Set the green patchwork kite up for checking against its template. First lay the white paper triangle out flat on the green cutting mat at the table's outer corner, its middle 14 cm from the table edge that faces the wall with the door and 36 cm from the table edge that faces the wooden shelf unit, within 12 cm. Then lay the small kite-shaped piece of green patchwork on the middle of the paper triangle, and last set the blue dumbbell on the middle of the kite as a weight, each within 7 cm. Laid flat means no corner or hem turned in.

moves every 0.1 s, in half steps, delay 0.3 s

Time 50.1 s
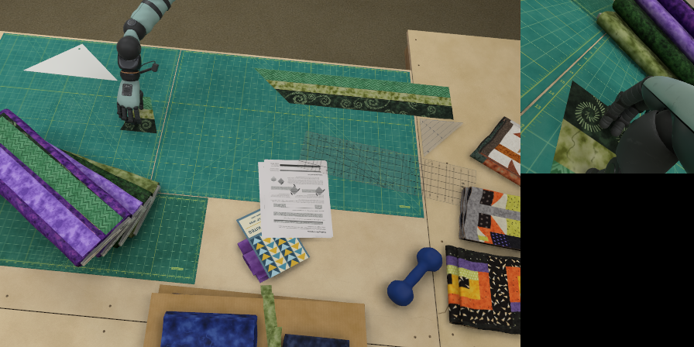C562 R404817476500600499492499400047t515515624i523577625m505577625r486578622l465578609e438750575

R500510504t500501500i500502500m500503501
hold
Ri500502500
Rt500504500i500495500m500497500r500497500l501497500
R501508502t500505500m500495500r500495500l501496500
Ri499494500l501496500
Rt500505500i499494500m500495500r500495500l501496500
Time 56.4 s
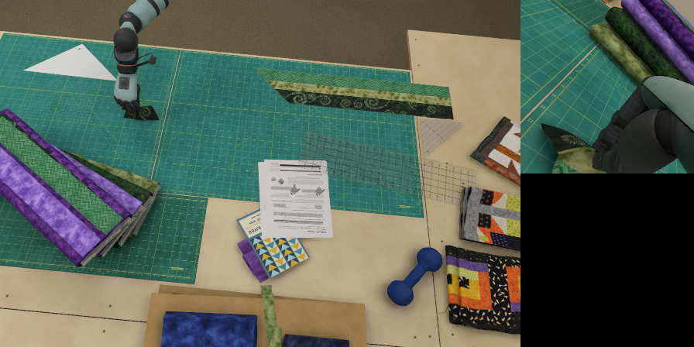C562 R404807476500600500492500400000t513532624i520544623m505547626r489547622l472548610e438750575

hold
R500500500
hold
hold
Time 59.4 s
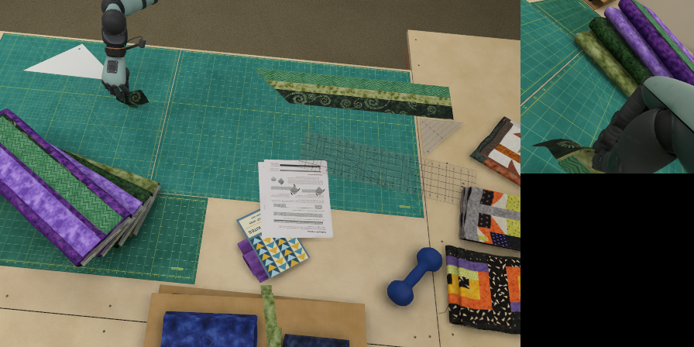C562 R397793481500600500492500400000t513532625i520544623m505547626r489547622l472548610e435750572

B444491500
B441490500
B442490500
B446491500
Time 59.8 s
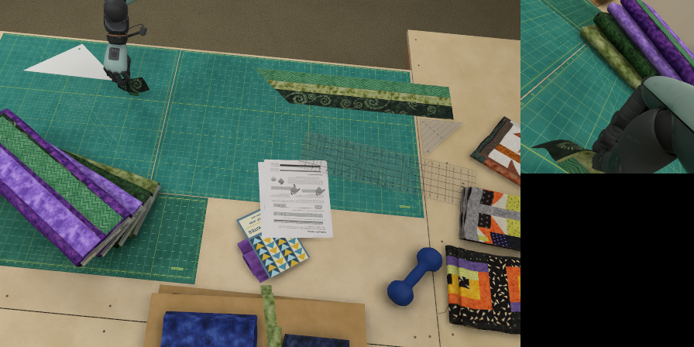C562 R396793497500600500492500400000t513532625i520544623m505547626r489547622l472548610e434750588

B452493500
B461494500
B473495500
B486498500
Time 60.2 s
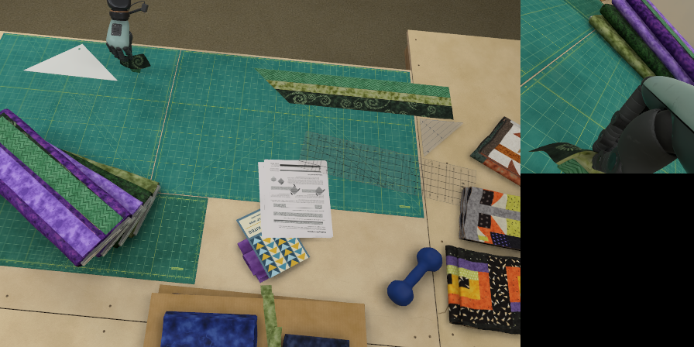C562 R394793524500600500492500400000t513532625i520544623m505547626r489547622l472548610e432750614

hold
hold
hold
hold
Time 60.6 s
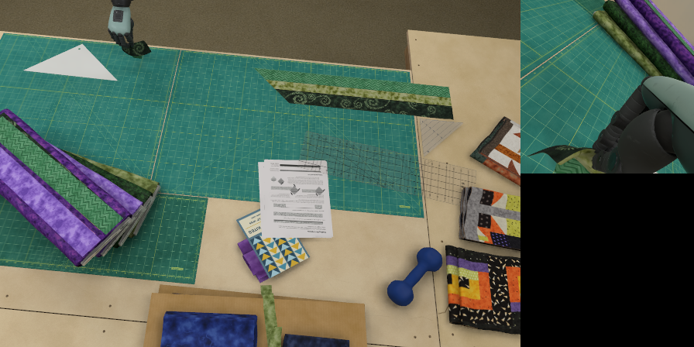C562 R393793537500600500492500400000t513532625i520544623m505547626r489547622l472548610e431750628

hold
R489500501
R476500501
R469500501
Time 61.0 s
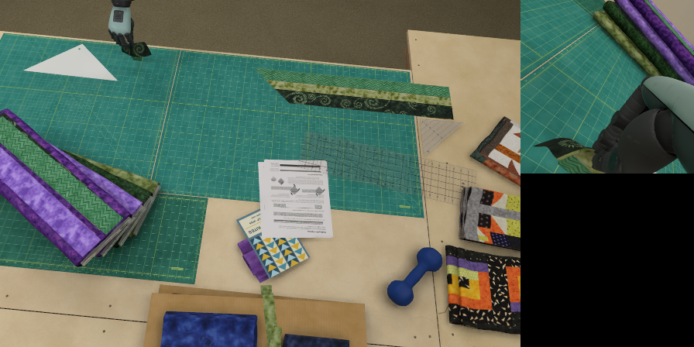C562 R393793536500600500492500400000t513532625i520544623m505547626r489547622l472548610e431750627

R465502502
R459502503
R456500503
R451500501
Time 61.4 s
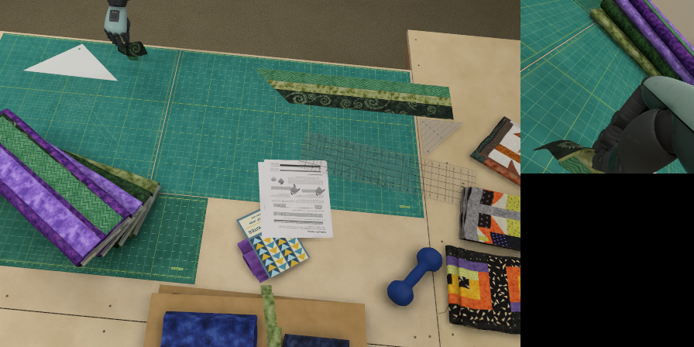C562 R389793537500600500492500400000t513532625i520544623m505547626r489547622l472548610e429750625

R447500503
R445500502
R445502502
R443500503
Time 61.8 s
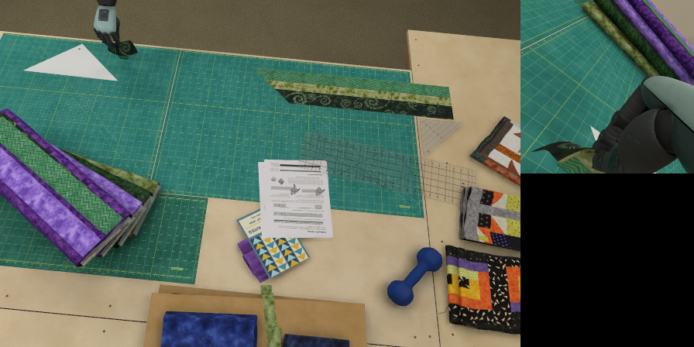C562 R379793537500600500492500400000t513532625i520544623m505547626r489547622l472548610e423750622

R440500502
R438500503
R438502503
R441502504
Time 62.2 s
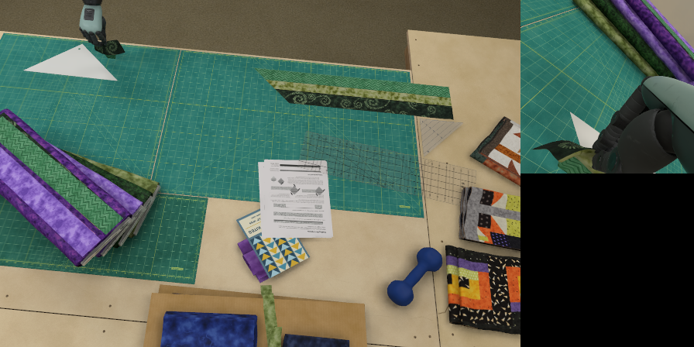C562 R366794538500600500492500400000t513532625i520544623m505547626r489547622l472548610e414748618

R445500502
R447500503
R447502503
R449502502
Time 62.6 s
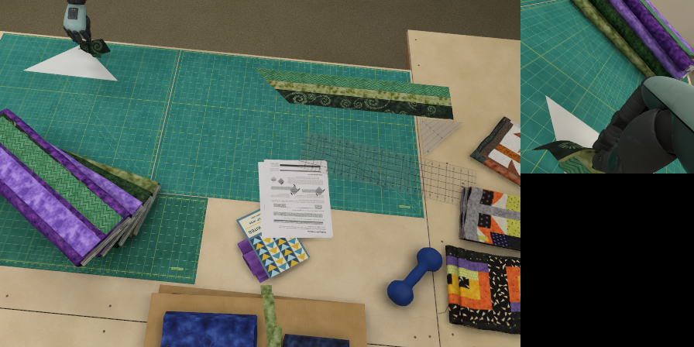C562 R353794539500600500492500400000t513532625i520544623m505547626r489547622l472548610e404745615

R454500502
R459500503
R465500502
R469500501
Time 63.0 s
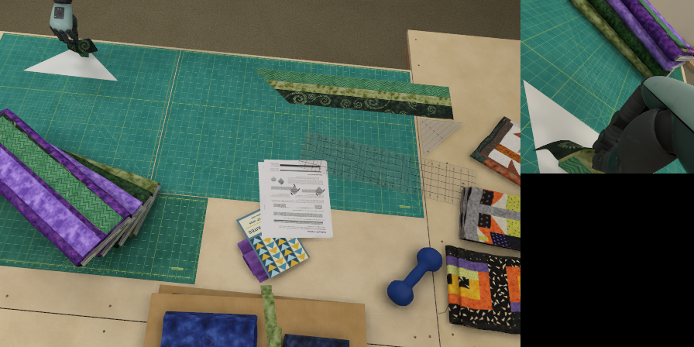C562 R341794539500600500492500400000t513532625i520544623m505547626r489547622l472548610e395741613

R474500502
R485500501
R496500500
hold
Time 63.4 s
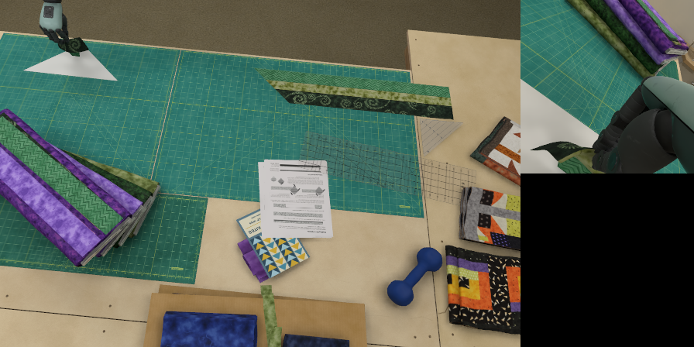C562 R333794540500600500492500400000t513532625i520544623m505547626r489547622l472548610e389737611

hold
hold
hold
hold
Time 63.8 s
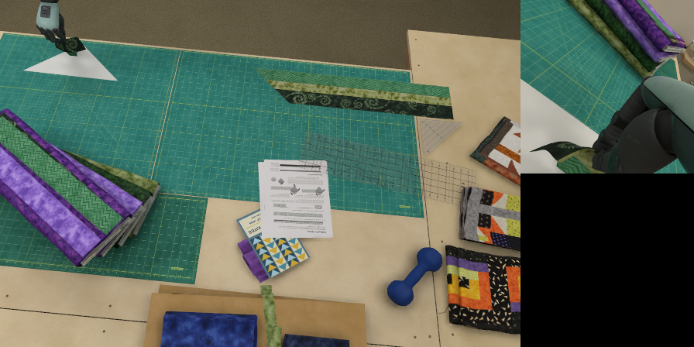C562 R331794540500600500492500400000t513532625i520544623m505547626r489547622l472548610e387736611

R501500497
hold
hold
hold
hold
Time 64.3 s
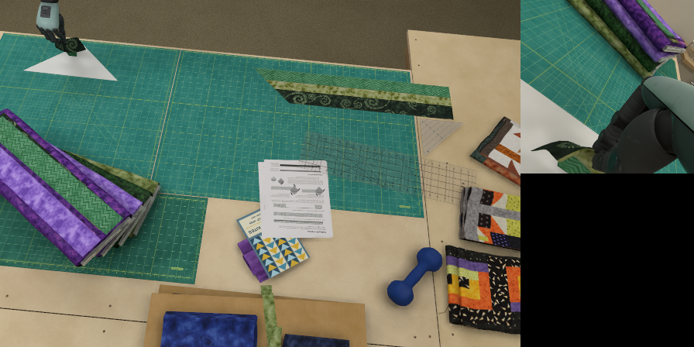C562 R331794540500600500492500400000t513532625i520544623m505547626r489547622l472548610e388736611

hold
hold
hold
hold
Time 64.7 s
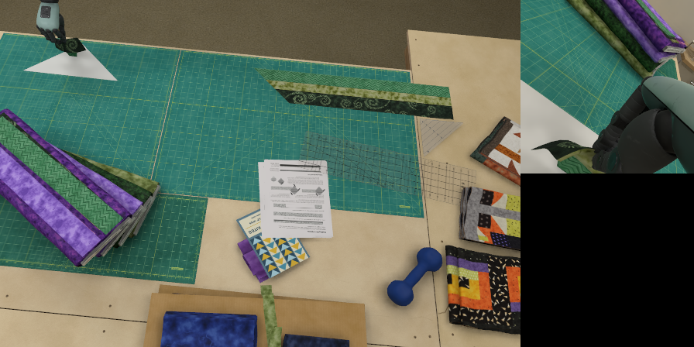C562 R331794540500600500492500400000t513532625i520544623m505547626r489547622l472548610e388736611

R499504498
R501508497
R502512495
R501514493
R500514491
R501514488
R502514487
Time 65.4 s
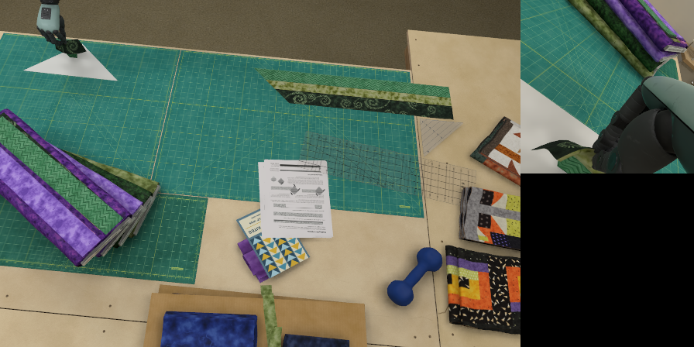C562 R331796539500600500492500400000t513532625i520544623m505547626r489547622l472548610e388737611

R502512486497500499500
R500514482493502499500
R500514482489500501500
R501514481489500501500
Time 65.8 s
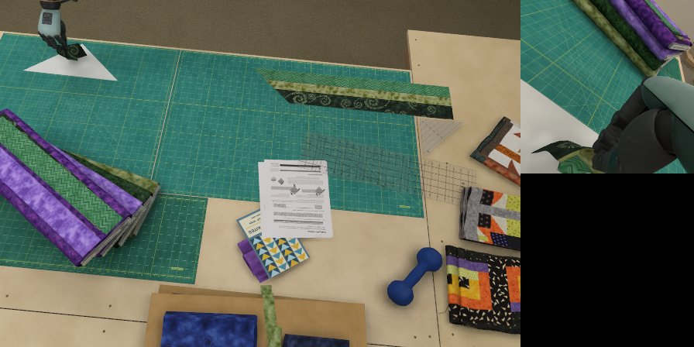C562 R331799537500600500492500400000t513532625i520544623m505547626r489547622l472548610e388736609

R499510480489500501500
R499510480489500501500
R500510482489502501500
R501508484492502502500
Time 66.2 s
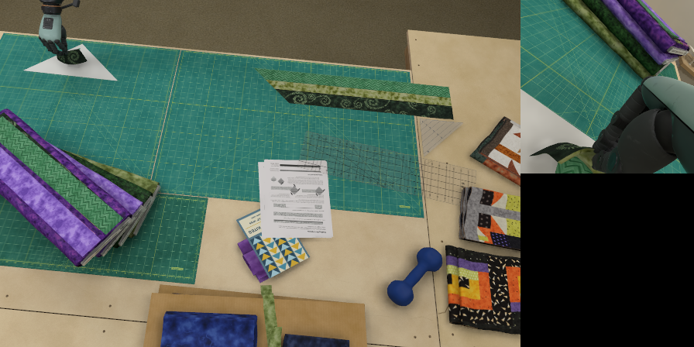C562 R331802532500600494492494401000t513532625i520544623m505547626r489547622l472548610e388736609

R502508486492500502500
R499506485491500500500
R500504487493500499500
R501504488494500501500
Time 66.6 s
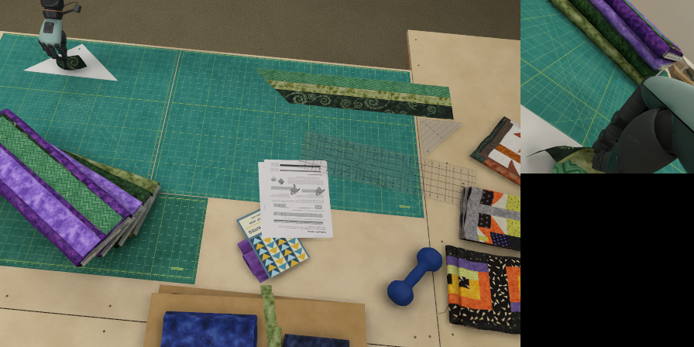C562 R331804528499599487491487401000t513532625i520544623m505547625r489547622l472548610e388736608

R502504490496500500500
R502502495497500499500
hold
hold
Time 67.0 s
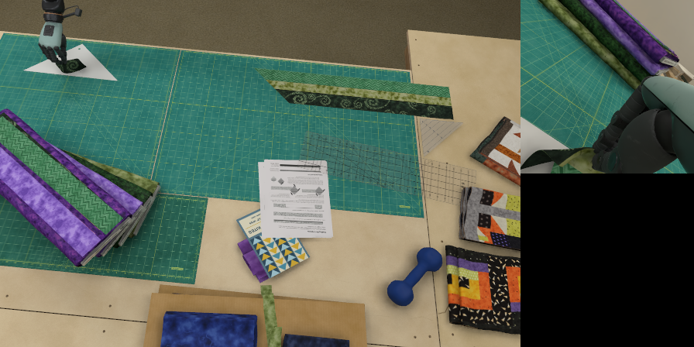C562 R331805525498598481491481402000t513532625i520544623m505547625r489547622l472548610e387735607

R498500501
hold
R499500503
R501500506
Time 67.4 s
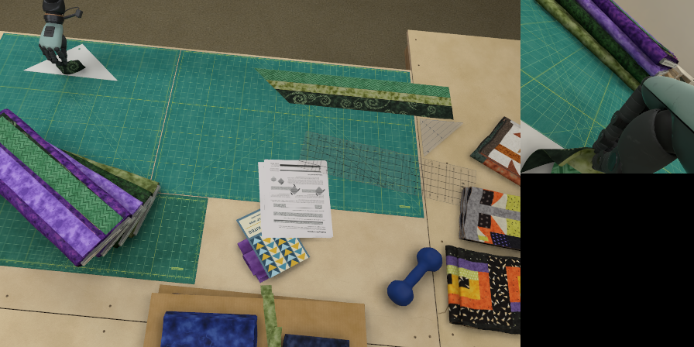C562 R331806524499598480491480402000t513532625i520544623m505547625r489547622l472548610e386735607

R501500511
R502500512
R503502514
R502502517
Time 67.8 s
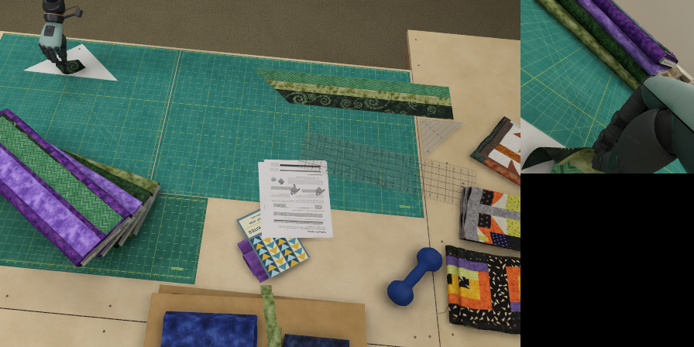C562 R331806525499598480491480402000t513532625i520544623m505547625r489547622l472548610e386735607

R501502520
R501500520
R503500519
R500500518
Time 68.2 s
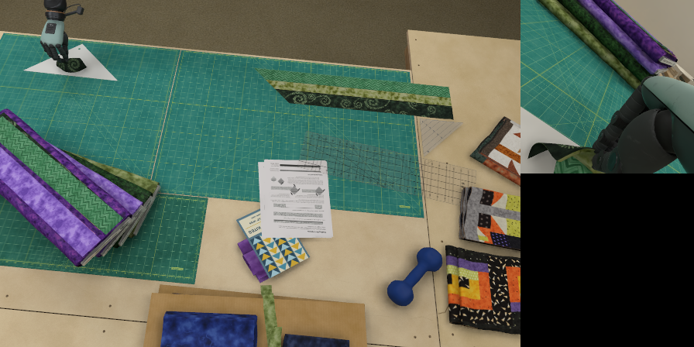C562 R331806528499598480491480402000t513532625i520544623m505547625r489547622l472548610e388736609

R500502518
R501500515
R502500512
R502502512
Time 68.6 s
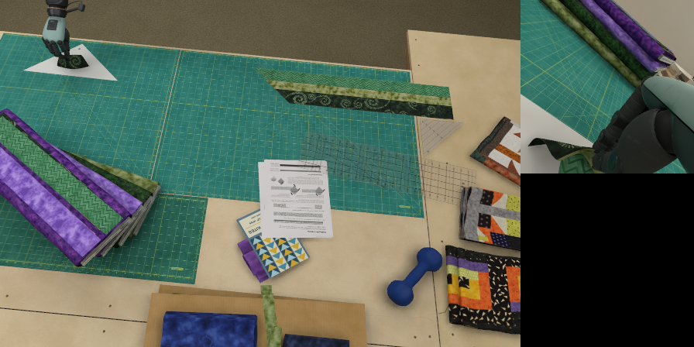C562 R332806533499598480491480402000t513532625i520544623m505547625r489547622l472548610e389738612

R500502509
hold
hold
hold
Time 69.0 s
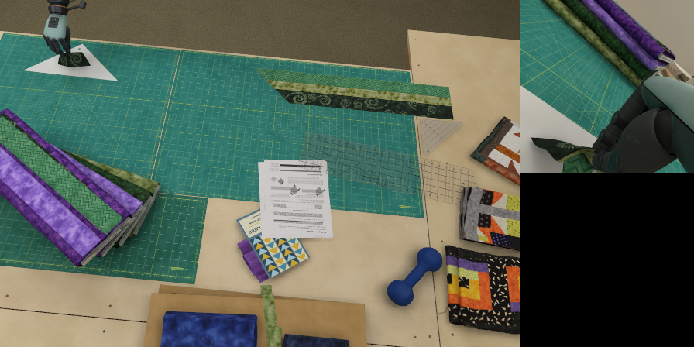C562 R332806536499598480491480402000t513532625i520544623m505547625r489547622l472548610e390739613

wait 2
R501500502
R501502506
R500506509
R500506509
R500506509
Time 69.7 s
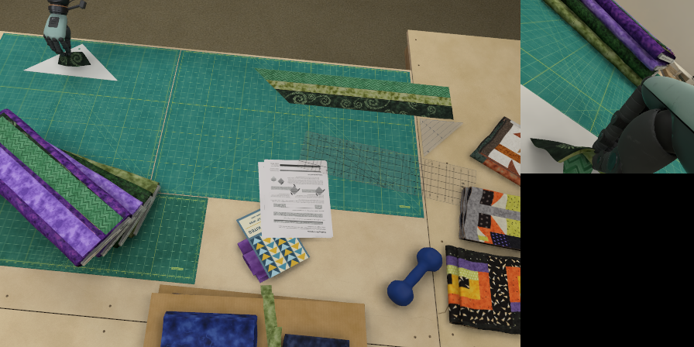C562 R332806536499598480491480402000t513532625i520544623m505547625r489547622l472548610e390739614

R500506509
R501508506504500500500
R501508506509500500500
R500508504509500500500
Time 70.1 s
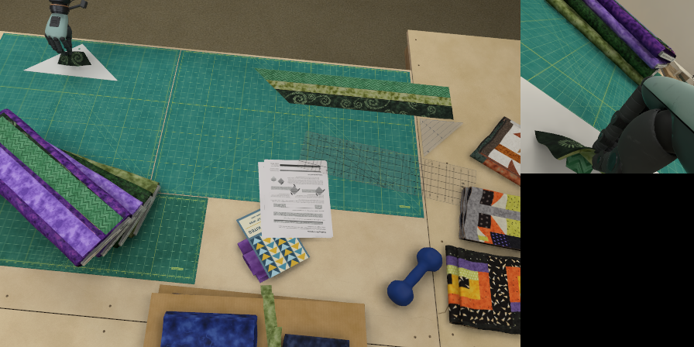C562 R332808538499598480491480402000t513532625i520544623m505547625r489547622l472548610e391739615

R500510504507500501500
R501510502507498501500
R502508504506498499500
R499506503504500500500
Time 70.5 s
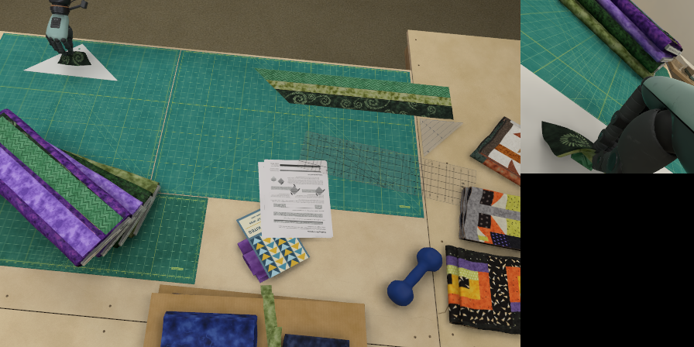C562 R332810540499599485491485401000t513532625i520544623m505547625r489547622l472548610e391739614

R499506503504500500500
R500504500
hold
hold
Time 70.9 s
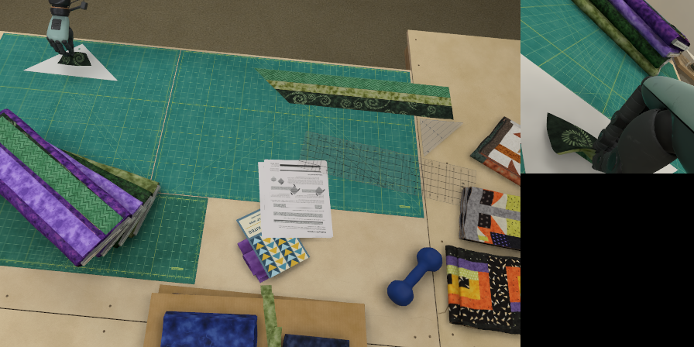C562 R333812540499599489492489401000t513532625i520544623m505547625r489547622l472548610e391739614

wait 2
R502504499
R501506497
R502508495
R499508494
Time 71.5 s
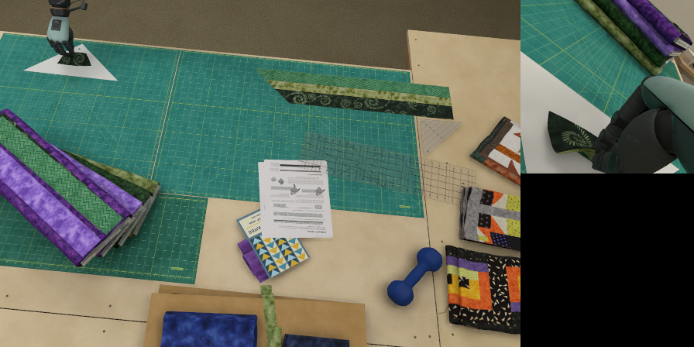C562 R332812540499600490492490401000t513532625i520544623m505547625r489547622l472548610e390738613

R501506493
R499504489
R501502488498502501500
R499500489
